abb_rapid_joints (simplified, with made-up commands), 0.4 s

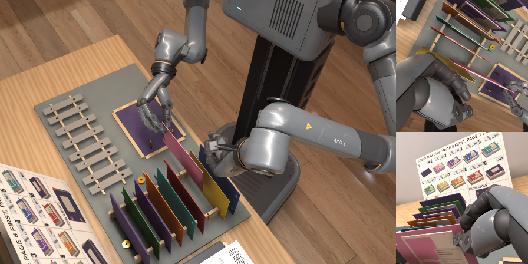R joints -27 28 -34 136 -10 -31 87, 427 -62 165, 33 80 -50, 93 -36 4, 0, tips 17 41 123, 24 53 125, 6 53 124, -13 47 120. L joints 30 57 -23 125 99 -91 111, 432 85 257, -50 -79 -36, -34 -20 92, 5, tips 17 -36 124, 24 -58 124, 6 -58 124, -14 -58 121. Torso joints 730. Camera 903 357 1091, -47 -31 -83, -63 77 6
T_ROB_R: MoveAbsJ [-27.2,27.7,-34.5,135.6,-10.0,-30.8,86.9], v10, fine, tool0;
T_ROB_R: g_MoveTo 0.0;
T_ROB_R: Set_thumb [16.8,41.3,122.7];
T_ROB_R: Set_index [24.0,53.2,124.8];
T_ROB_R: Set_middle [5.6,52.6,124.3];
T_ROB_R: Set_ring [-12.6,46.8,120.1];
T_ROB_L: MoveAbsJ [29.8,57.3,-23.3,124.5,99.0,-91.4,111.2], v10, fine, tool0;
T_ROB_L: g_MoveTo 5.4;
T_ROB_L: Set_thumb [16.7,-35.8,123.6];
T_ROB_L: Set_index [24.5,-57.6,124.3];
T_ROB_L: Set_middle [5.6,-57.9,124.5];
T_ROB_L: Set_ring [-13.5,-57.9,121.3];
Set_torso [729.7];

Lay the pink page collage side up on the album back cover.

T_ROB_R: MoveAbsJ [-37.3,42.1,-22.1,139.9,0.8,-19.7,88.7], v300, fine, tool0;
T_ROB_R: Set_thumb [22.3,71.2,107.6];
T_ROB_R: Set_index [22.0,33.7,115.4];
T_ROB_R: Set_middle [5.6,43.2,118.8];
T_ROB_R: Set_ring [-12.6,43.2,118.4];
T_ROB_L: MoveAbsJ [29.8,57.3,-23.4,124.5,98.9,-91.3,111.2], v10, fine, tool0;
T_ROB_L: Set_thumb [17.3,-36.4,123.2];
T_ROB_L: Set_index [24.3,-57.0,124.5];
T_ROB_L: Set_middle [5.6,-58.0,124.5];
T_ROB_L: Set_ring [-13.9,-57.8,121.3];
Set_torso [730.6];
